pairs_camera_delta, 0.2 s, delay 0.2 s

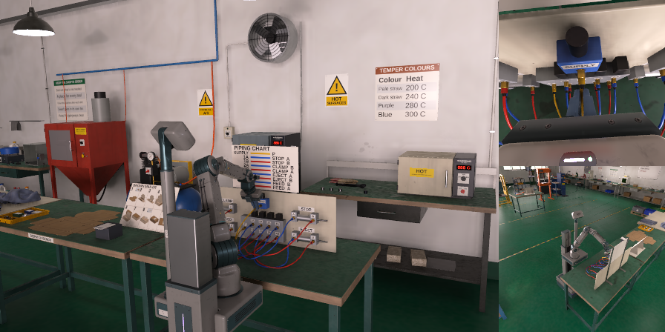R 38 227 2271, 27 79 56, 87 5 -49, 5. Base. Camera 1625, -3 -99 -16

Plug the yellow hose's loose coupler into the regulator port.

position x=-1 y=+1 z=-2 rotation rx=+0.3 ry=-0.1 rz=-0.2 grip=-5 | base forward=+0 left=+0 turn_left=+0.0
